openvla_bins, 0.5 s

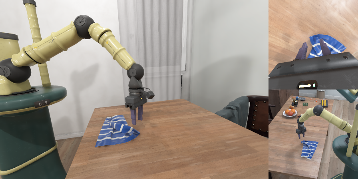R 14 143 569, 4 98 18, -57 17 -80, 43. Camera 339, -5 -98 -21

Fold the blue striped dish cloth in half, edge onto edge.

127 127 126 131 128 125 101
